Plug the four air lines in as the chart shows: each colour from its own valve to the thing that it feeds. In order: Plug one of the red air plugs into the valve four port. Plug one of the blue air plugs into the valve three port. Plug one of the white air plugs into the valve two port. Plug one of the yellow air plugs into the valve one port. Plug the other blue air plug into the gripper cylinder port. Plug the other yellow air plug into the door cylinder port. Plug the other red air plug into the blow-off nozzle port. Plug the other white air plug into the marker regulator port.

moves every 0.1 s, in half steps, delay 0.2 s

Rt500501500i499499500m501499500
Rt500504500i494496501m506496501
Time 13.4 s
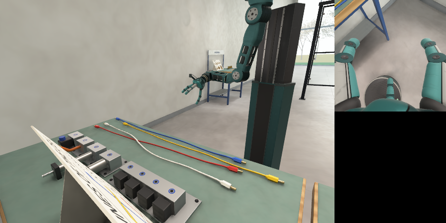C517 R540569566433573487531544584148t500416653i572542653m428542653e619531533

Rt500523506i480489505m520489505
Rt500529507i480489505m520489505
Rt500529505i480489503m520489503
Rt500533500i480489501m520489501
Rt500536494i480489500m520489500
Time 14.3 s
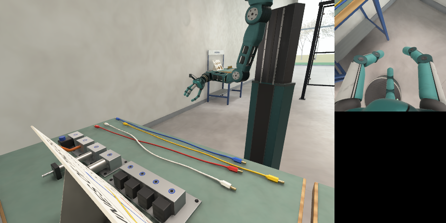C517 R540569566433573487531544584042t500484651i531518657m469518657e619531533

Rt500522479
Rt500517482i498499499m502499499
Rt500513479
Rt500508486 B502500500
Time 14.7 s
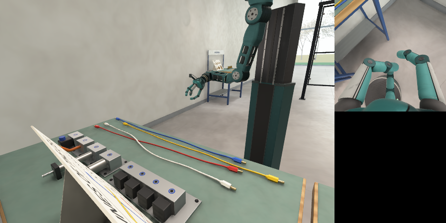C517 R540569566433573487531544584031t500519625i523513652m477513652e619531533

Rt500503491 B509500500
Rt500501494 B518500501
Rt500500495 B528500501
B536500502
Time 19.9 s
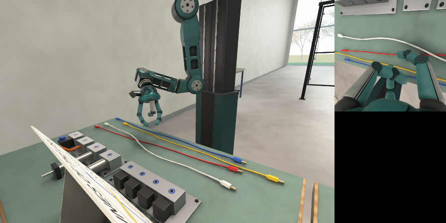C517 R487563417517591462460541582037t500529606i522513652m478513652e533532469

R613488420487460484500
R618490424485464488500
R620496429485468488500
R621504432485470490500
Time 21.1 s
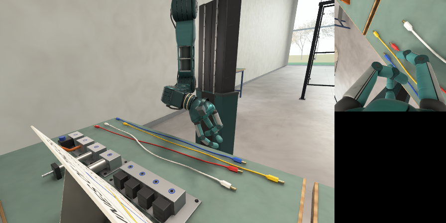C517 R543568383551579466435561544037t500529606i522513652m478513652e525533473

hold
R505520493
R511536489
R515544488
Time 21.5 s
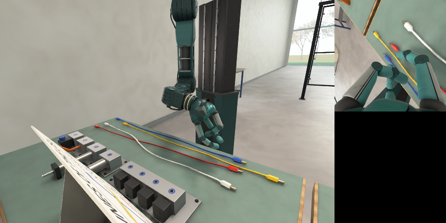C517 R543569383551579465435561544037t500529606i522513652m478513652e524533472

R512540490498502499500
R509526493
R503510497
hold
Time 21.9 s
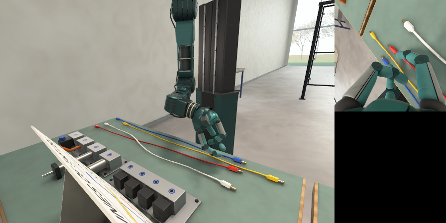C517 R546577380551579465435562545037t500529606i522513652m478513652e524533471

hold
hold
R508516495
R519532490
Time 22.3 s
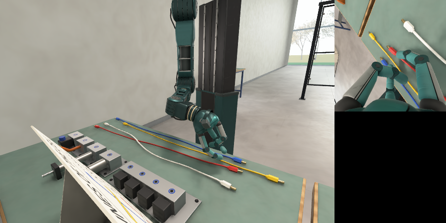C517 R546578380551578465436562545037t500529606i522513652m478513652e524533471

R527544484501498503500
R530546481
R525538484
R516526491
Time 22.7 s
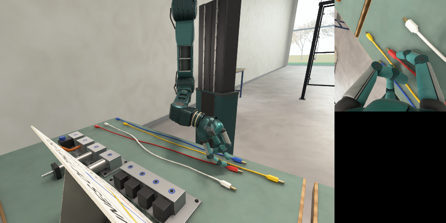C517 R551586377550579465434561544037t500529606i522513652m478513652e522533467

R506510496
hold
R500500500
hold
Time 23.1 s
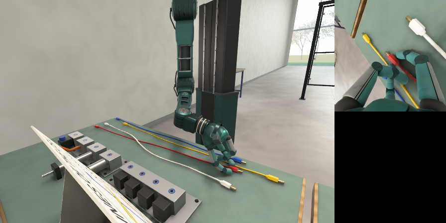C517 R553589376550579465434561544037t500529606i522513652m478513652e522533465

Ri492495500m508495500
Ri488493498m512493498
Ri487493497m513493497
Ri487492495m513492495
Ri487492494m513492494
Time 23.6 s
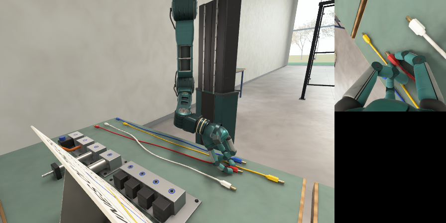C517 R553589376550579465434561544024t500529606i514508652m486508652e522533465

Ri486492492m515492492
Ri486492492
Rt500500499
Rt500500498
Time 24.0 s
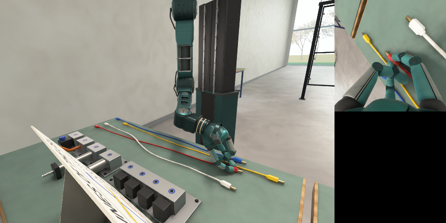C517 R553589376550579465434561544021t500529605i512507652m488507652e522533465

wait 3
R490484505
R477468511501500503500
R451454512506496513500
R427446507513494528500
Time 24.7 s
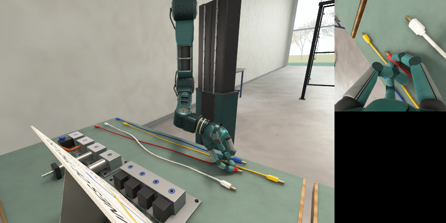C517 R552587376550579465434561544021t500529604i512507652m489507652e522533467

R407446497519492541500
R400452488524492551500
R398460481528492555500
R401464480528492557500
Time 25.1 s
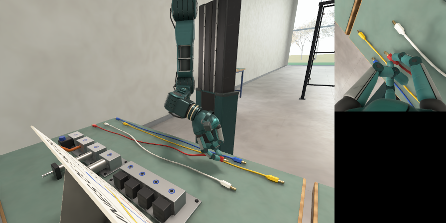C517 R533576377529593477419537546020t500529604i512507652m489507652e521533462

R405468480528492557500
R407470480528492555500
R410472479528492555500
R410474479528492555500
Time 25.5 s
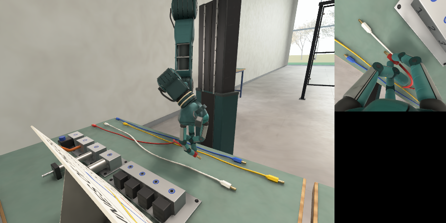C517 R512570374491600497411493544020t500529604i512507652m489506652e517530445

R411478480528492557500
R411482480528492555500
R411488482528492555500
R410496484527492555500
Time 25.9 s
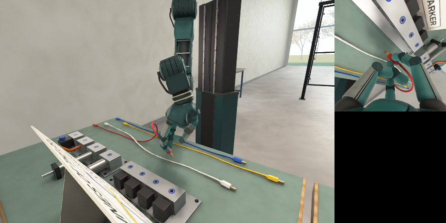C517 R495565371458590512417457536020t500529604i512507652m489506652e516525431

R414514489524492550500
R422530492521492542500
R448540498512494526500
R472540500
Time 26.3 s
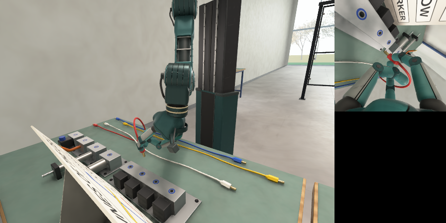C517 R474566368426563525440422520020t500529604i512507652m489506652e516521422

R490530503
R497514503500500500500
R499504502500500500500
hold
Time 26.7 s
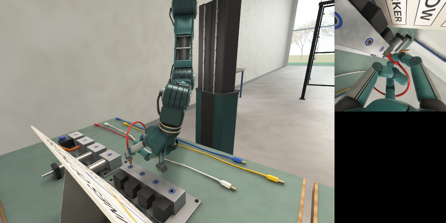C517 R470572368423559525444419518020t500529604i512507652m489506652e515520422

hold
hold
R497504503503500499500
R493508506
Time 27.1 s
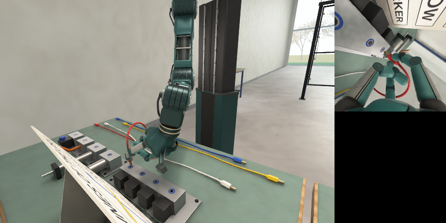C517 R470572368423559525444419518020t500529604i512507652m489506652e515521422

R493510506503500499500
R497508503
R500506500
R500502500
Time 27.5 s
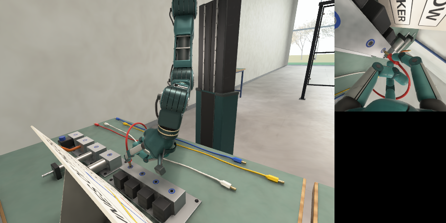C517 R469574369424559526443419516020t500529604i512507652m489506652e514520422

hold
hold
hold
hold
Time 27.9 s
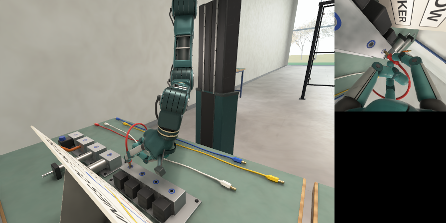C517 R469574369424559526443419516020t500529604i512507652m489506652e514520422

hold
R500502500
R500502500503500499500
R499504502
R499506502
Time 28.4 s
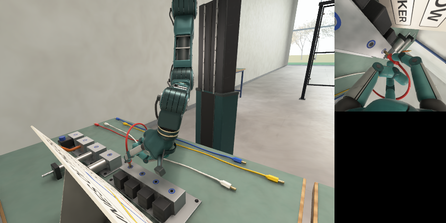C517 R469574369424559526443419516020t500529604i512507652m489506652e514520422

R502508501
hold
R505504498
hold
